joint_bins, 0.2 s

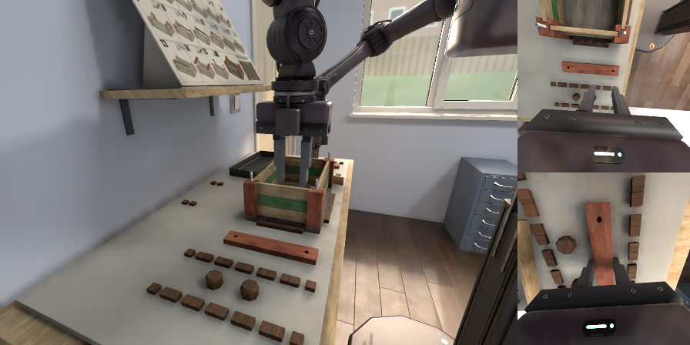R joints 71 37 -110 80 -56 -10 128, 471 -215 25, 0 0 -100, 9 -100 0, 33. L joints 93 75 -113 117 -71 -8 45, 377 334 176, 0 0 -100, -100 -8 0, 30. Torso joints 942. Camera 251 702 323, 43 -83 -34, -89 -45 -3

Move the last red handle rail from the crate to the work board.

128 128 128 128 128 128 128 111 128 128 128 128 128 128 128 69 128
